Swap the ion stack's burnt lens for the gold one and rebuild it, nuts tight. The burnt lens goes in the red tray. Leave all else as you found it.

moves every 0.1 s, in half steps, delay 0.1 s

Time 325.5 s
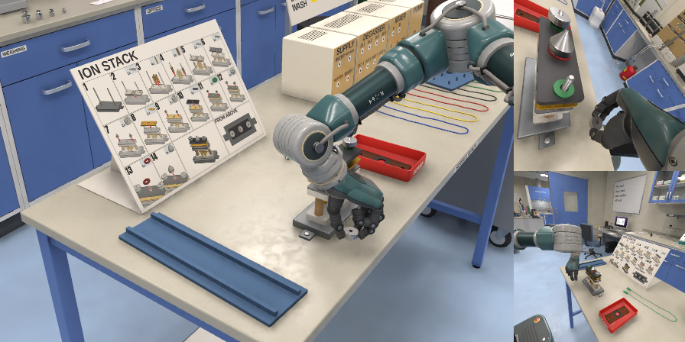C530 R541641457499600499594501533019t515529624i524562626m506563625r490540563l479539557e585562479

R500378500503432499500t502516496i498490497m500492497r500500497l500501498e534438493
R496386505503422499500t502517495m500491496r500500497l500500498e543438491
R491412514503408499500r500500497l500500498e556462496
R486444523501396498500l500501498e571494501
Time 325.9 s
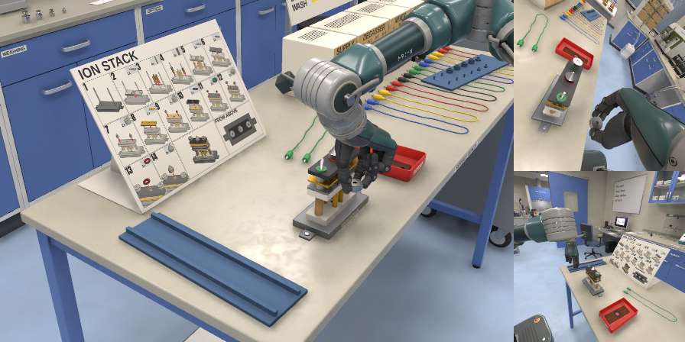C530 R540617458499600500565501576019t515529624i524561626m507563625r491540560l479540554e594551477

R480474529501392498500m499492497r500501498l500501498e586526508
R476490532502390501500
R476496532502390501500
R478498533502390501500r499501499l500501499
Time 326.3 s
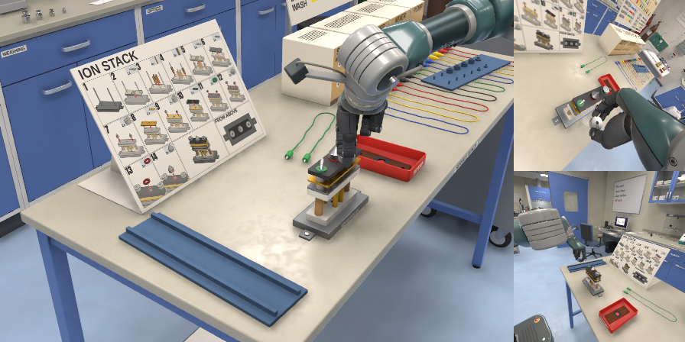C530 R536612465500600499492501600019t515529624i524561626m506563625r491541557l479541552e614559478

R476498532501394503500
R477498530501398503500
R480498529501404503500r500502499
R480502527501414503500
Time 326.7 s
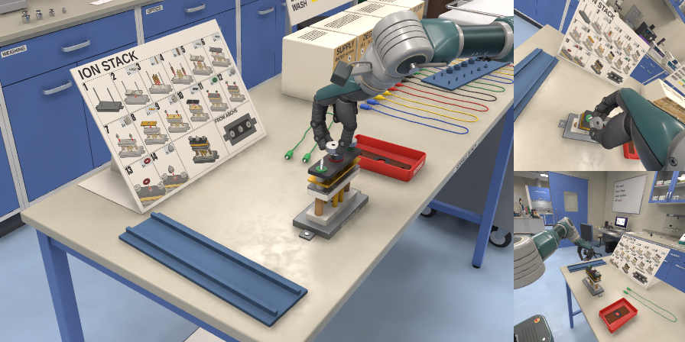C530 R531611472502600500425501566018t515529624i524560626m506563625r490541557l478542551e631572475

R487514519501440503500
R493528508499470502500
R497524501499488502500
hold
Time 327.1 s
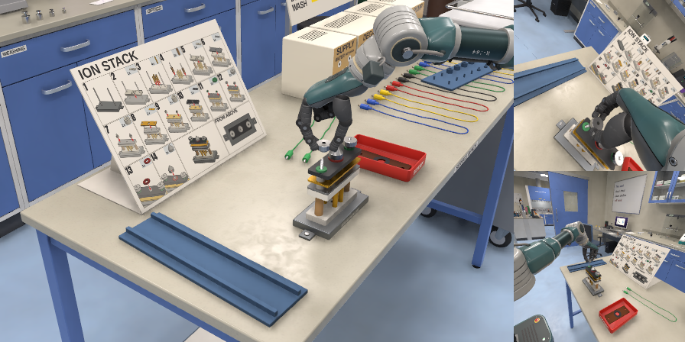C530 R529615476501600500406501534018t515529624i524560626m506563625r490543556l478542551e633575474

R501500496499500502500
R501498496
hold
R502502494
